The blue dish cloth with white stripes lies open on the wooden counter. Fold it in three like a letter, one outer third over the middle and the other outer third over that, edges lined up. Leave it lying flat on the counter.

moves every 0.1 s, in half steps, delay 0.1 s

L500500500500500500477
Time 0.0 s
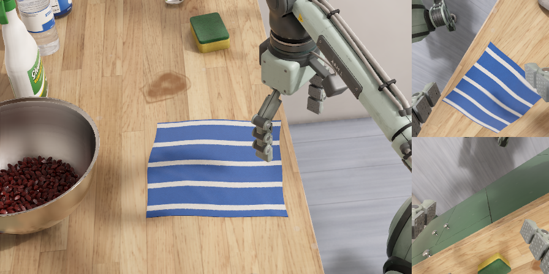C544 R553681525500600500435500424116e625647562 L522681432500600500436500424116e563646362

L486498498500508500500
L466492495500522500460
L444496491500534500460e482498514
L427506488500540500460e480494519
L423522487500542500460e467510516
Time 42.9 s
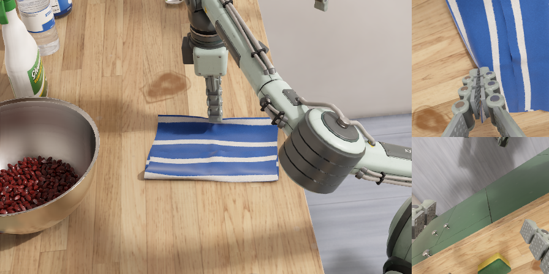C544 R553681525500600500435500424116e625647562 L493705472500600501493501400001e528655394

L493496407519500497500
L493510409519500497500
L494522419519500497500
L494532440517500499500
L497536460515500498500
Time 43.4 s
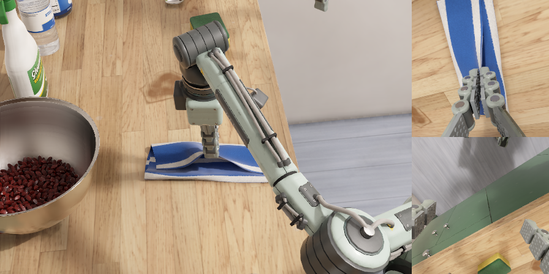C544 R553681525500600500435500424116e625647562 L491705448501598519494519402001e534674369

L499524481
hold
hold
hold
hold
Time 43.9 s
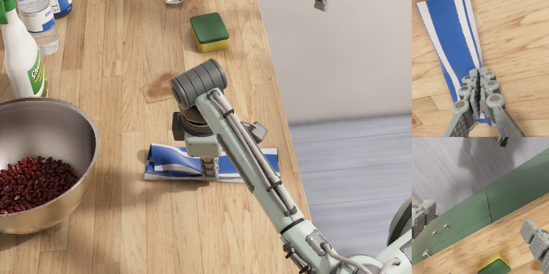C544 R553681525500600500435500424116e625647562 L491710443502597526494526404001e536684363

L500500500
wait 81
L500500500500500500516
hold
hold
hold
hold
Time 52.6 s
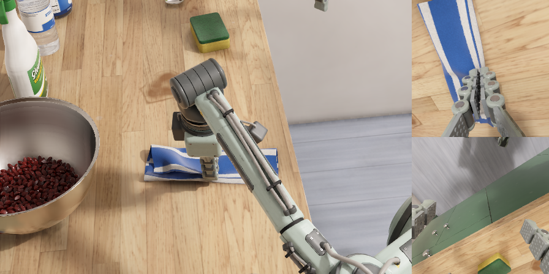C544 R553681525500600500435500424116e625647562 L491710443502597526494526404001e536684363

hold
hold
hold
hold
L499492496
L498482491500498500505
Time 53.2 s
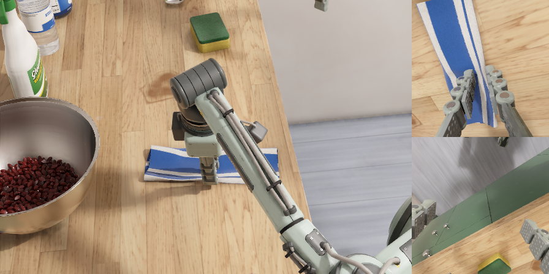C544 R553681525500600500435500424116e625647562 L491710443502597526494526404017e536684363

L495470495496484499500
L489462501490468497510
L475464514487458496500
L462470525485454496513e484432550
L454482531485454494500
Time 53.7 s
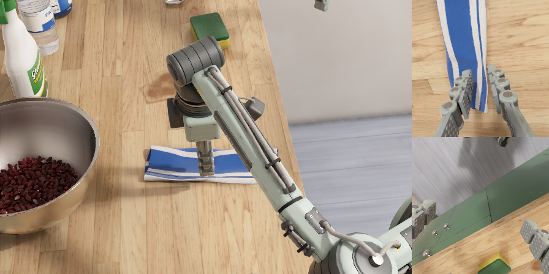C544 R553680525500600500435500424116e625647562 L488702443499598520515520403027e535675367

L453492533487454496500
L453498533487454496500
L458502530487456496500
L468506524488462499500
L476504518490468499500
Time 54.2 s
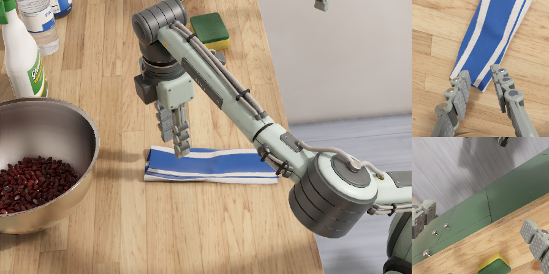C544 R553680525500600500435500424116e625647562 L475699451500600505556504417032e530659386

L487502509496480499500
hold
L500500500499500502500
hold
L502496501500500500526
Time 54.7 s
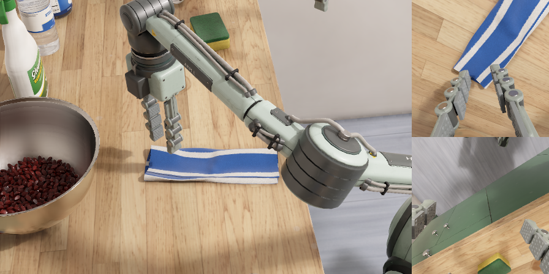C544 R553680525500600500435500424116e625647562 L472700454500600500568500427032e528656392

L518480497
L538458496500500500540
L559450498500500500540
L575454498500500500540
L584462497500500500540e528484466
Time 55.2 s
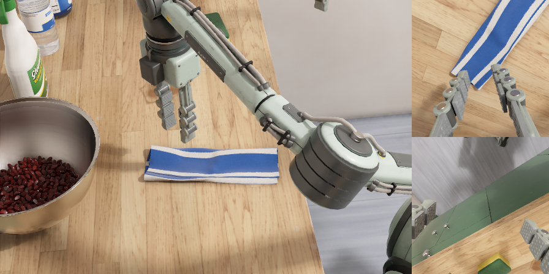C544 R553681525500600500435500424116e625647562 L480692454499600500569501427039e531653389

L588466498501500498540e535474470
L584468497499500498540e540470476
L578468497499500498531e533476480
L563474499
L544482500
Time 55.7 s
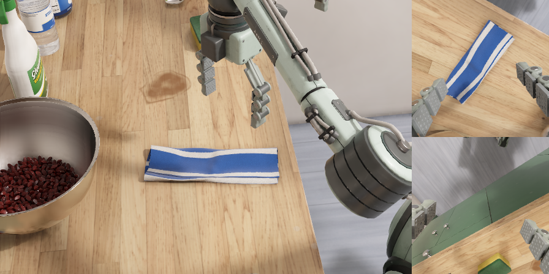C544 R553681525500600500435500424116e625647562 L503682453499600500569501427106e541648381

L523492500
hold
hold
hold
hold
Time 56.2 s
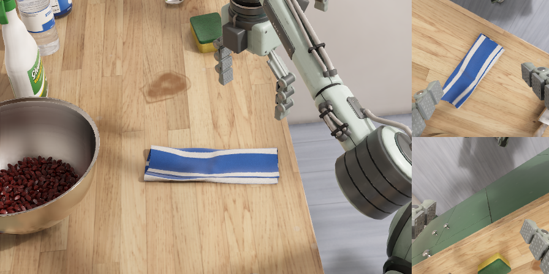C544 R553681525500600500435500424116e625647562 L509680453500600500569500427110e543647380

hold
hold
hold
hold
hold
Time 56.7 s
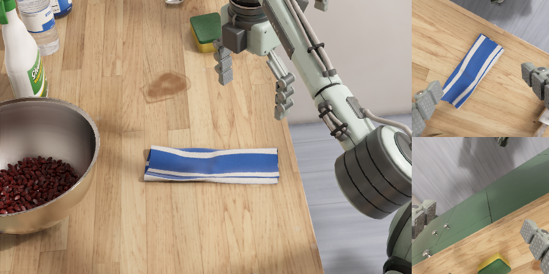C544 R553681525500600500435500424116e625647562 L509680453500600500569500427110e542647380

hold
hold
hold
hold
hold
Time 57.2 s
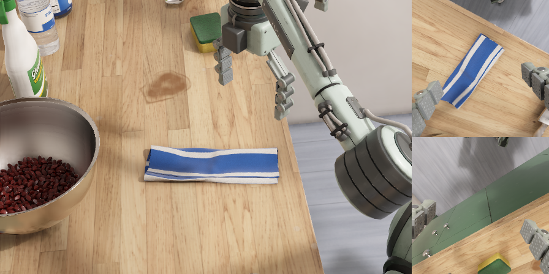C544 R553681525500600500435500424116e625647562 L509680453500600500569500427110e542647380

done
